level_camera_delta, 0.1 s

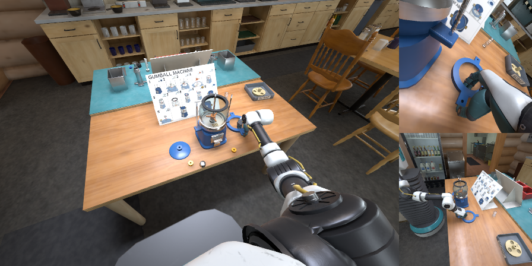R 268 694 590, 2 100 -7, -24 7 97, 46, tips 15 17 124, 23 79 125, 6 78 125, -10 40 65, -21 40 58. Base. Head -25 48. Camera 711, 1 77 64, 100 -2 0

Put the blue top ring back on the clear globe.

R500501500500500500484t502532491i499482496m499480494r500500496l501501497 B500500500 E501500
